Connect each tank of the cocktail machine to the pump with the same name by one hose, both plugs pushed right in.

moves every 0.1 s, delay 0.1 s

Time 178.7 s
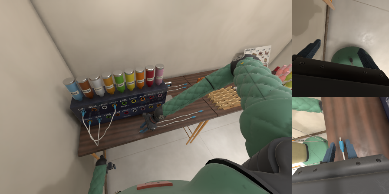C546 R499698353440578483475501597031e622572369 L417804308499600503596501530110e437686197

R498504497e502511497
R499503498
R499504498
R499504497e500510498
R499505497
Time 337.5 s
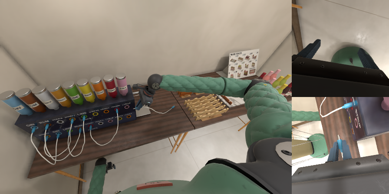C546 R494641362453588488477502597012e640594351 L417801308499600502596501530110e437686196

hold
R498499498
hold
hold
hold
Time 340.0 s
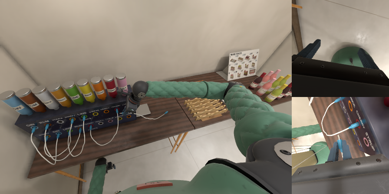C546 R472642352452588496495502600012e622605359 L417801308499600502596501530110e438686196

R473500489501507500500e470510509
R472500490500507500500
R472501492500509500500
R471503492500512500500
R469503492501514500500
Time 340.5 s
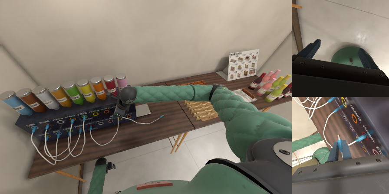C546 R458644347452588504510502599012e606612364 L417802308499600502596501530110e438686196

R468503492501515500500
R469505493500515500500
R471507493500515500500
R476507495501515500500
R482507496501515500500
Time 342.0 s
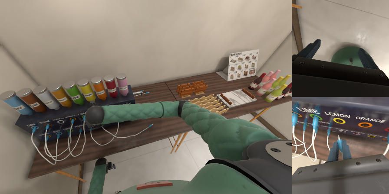C546 R431654342470588537580501560012e564637357 L418802308499600502596500530110e438686196

R497514502501514500500
R496518501501513500500
R496524501500513500500
R496529502500513500500e491515486
R497530503500512500500
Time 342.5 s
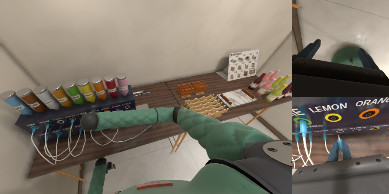C546 R427665343481588544593501538012e557644351 L418802308499600502596500530110e439686196

R497530503500510500500
R496528502500506501500
R496527501e499506493
R498521501
R500513500
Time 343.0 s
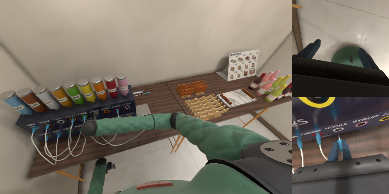C546 R424681345486588546596501526012e554651344 L418802308499600502596500530110e439686196

R501505499
hold
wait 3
R502499500
hold
R502498500
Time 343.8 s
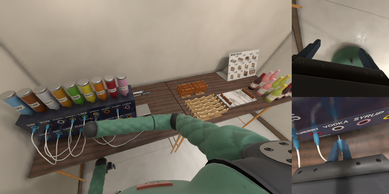C546 R424684345486588546596502527012e555652343 L418802308499600502596500530110e439686196

hold
hold
hold
R501499500500500499500
R501499501499500499500
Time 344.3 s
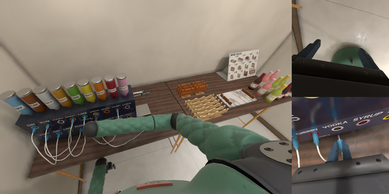C546 R424684345486588546596502527012e555652343 L418802308499600502596500530110e439686196

R501499502499500499500
R501499504
R500498505
R500498504
R500498503
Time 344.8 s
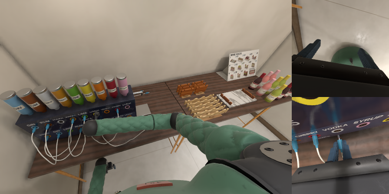C546 R424684347487589545596500527012e554651344 L418802308499600502596500530110e439686196

R500499503
R500498503
R500498503
R500498503
R500499504
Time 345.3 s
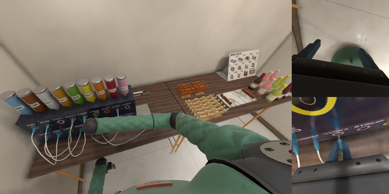C546 R424684349487589545596500527012e554651344 L418802308499600502596500530110e439686196

R500499504
R500499503
R500498504
R500498504
R500498505
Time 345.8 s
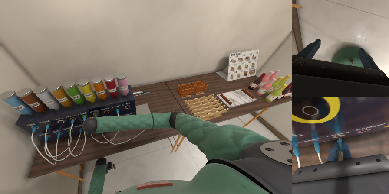C546 R423684351487589544596500527012e554650345 L418802308499600502596500530110e439686197

R500498504
R500498504
R500498505
R500498505e499496504
R500498506
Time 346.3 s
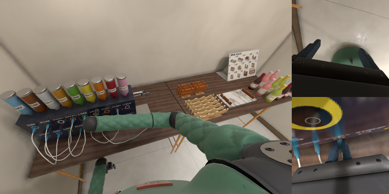C546 R423684352488589544596500527012e553650345 L418802308499600503596500530110e438686197

R499498506
R500498505
R500498505
R500498505
R500499506
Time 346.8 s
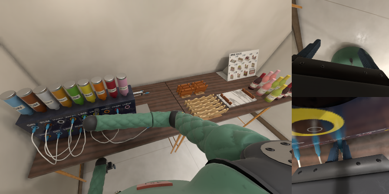C546 R422684353488589544596500527012e553649346 L418802308499600502596500530110e438686197

R500499507
R500499508
R501499500501500500500
hold
hold
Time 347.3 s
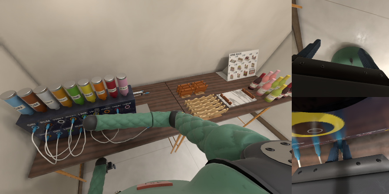C546 R422684354488589543596500527012e553649346 L418802309499600502596500530110e438686197

hold
hold
hold
R503499500501500501500
R503499498
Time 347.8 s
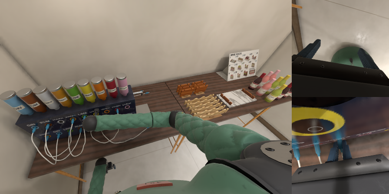C546 R422684353488589544596500527012e553649346 L418802308499600502596500530110e439686197

hold
hold
hold
hold
hold
R502499499500501499514
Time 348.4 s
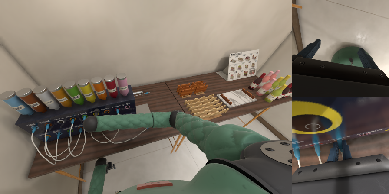C546 R423684353487588545596501527012e554650345 L418802308499600502596500530110e439686196

R502499500500501499512
hold
hold
R501498500
hold
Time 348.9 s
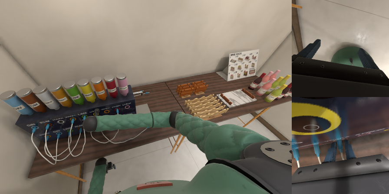C546 R423684353488589545596500526024e553650345 L418802308499600502596500530110e439686196

hold
hold
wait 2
R503490494
R504480489
R505470486e498495505
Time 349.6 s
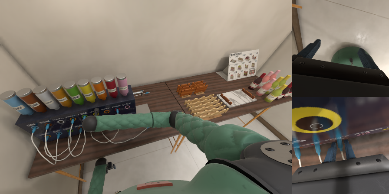C546 R423681352488589545596500526024e553649345 L418802308499600502596500530110e439686196

R506464487500500501500
R509459489
R512458492501501501500e501491509
R515460494501502500500
R518462495501503500500
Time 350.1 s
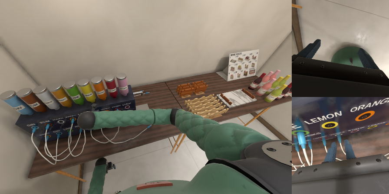C546 R427662346487588546597501526024e553646349 L418802308499600502596500530110e439686196

R523464496500505500500e506493507
R528465498500507500500
R532470501500508500500e514493507
R535478503500508500500e521478520
R538487505500509499500e529463531
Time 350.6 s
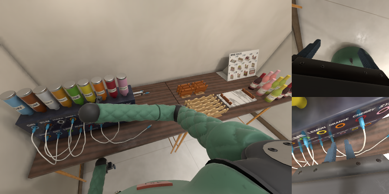C546 R441645345491588547599502515024e557643352 L418802308499600502596500530110e439686196

R540496507500511499500e532459530
R542501507500513500500e536463524
R545502507500514500500e538468518
R548501506500514500500e541470514
R548502506499513500504e541473509
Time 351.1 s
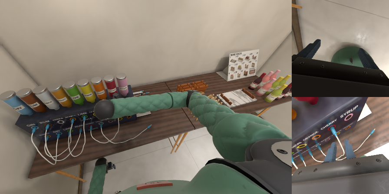C546 R462644349502588548600501493024e574624365 L418802308499600502596500530110e438686196

R546503507499513500500e540477506
R542503507500513499500e536481503
R537506506500514499500e531483500
R534509506500515500500e528484500
R533517505500515500500e526483501
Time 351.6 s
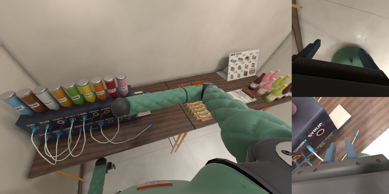C546 R483647353514588546595501469028e594613368 L417802308499600502596500530110e438686196

R532524504499515499500e523480503
R530530504499515499503e519474505
R529536503500516500500e517483501
R526538502500516500496
R521538501500516500500e512516488
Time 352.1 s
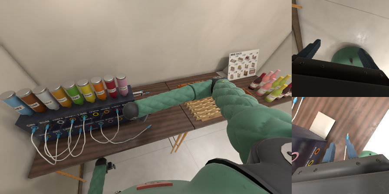C546 R499663356527588540582501443031e606602368 L417802308499600502596500530110e438686196

R515537500500513500500
R510537501500511500500
R506537500500510500500e500518491
R505537500500509500500
R503530500500506500500
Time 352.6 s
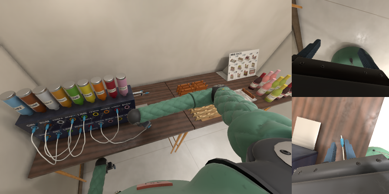C546 R504684358535588533567501426025e609612362 L417802308499600502596501530110e438686196

R501521499500504500500
R499510499
R499502499
hold
hold
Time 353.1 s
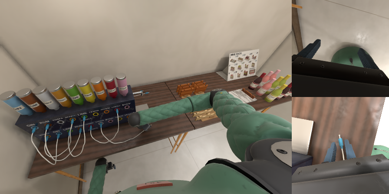C546 R505692358537588531563501422025e609617359 L417802308499600502596501530110e438686196

hold
hold
R499499499
R498499499
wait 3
R500499499
R501502499e500498502
